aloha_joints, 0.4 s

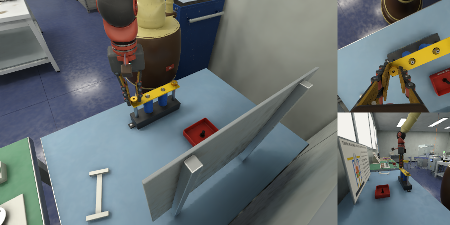R joints 45 11 33 95 0 40 164, 411 -374 970, 0 0 -100, 49 87 0, 22. Torso joints 258. Camera 785 -570 1377, -46 45 -76, 67 74 4
[0.779, 0.199, 0.579, 1.661, 0.004, 0.700, 2.867, 0.17, 0.258]

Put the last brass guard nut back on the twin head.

[0.779, 0.201, 0.578, 1.658, 0.004, 0.703, 2.914, 0.28, 0.258]
